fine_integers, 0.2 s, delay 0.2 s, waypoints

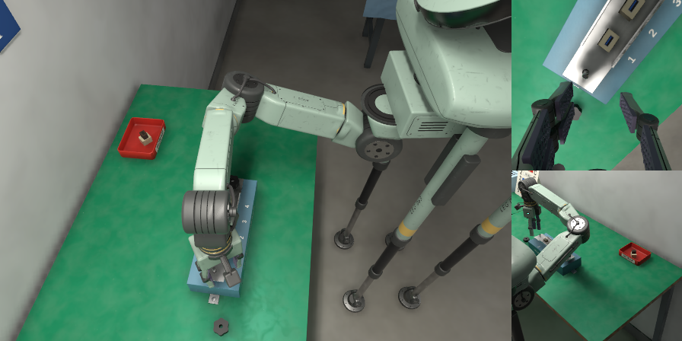R 609 328 124, 0 0 -100, -90 -44 0, 55. Base. Camera 528 599 857, 1 -58 -81, -100 0 -2
60860,32764,12351,26669,-16540,-36,5475,0,0,0

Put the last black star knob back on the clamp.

61294,39209,12031,31241,-3086,-19,5477,-63,23,2
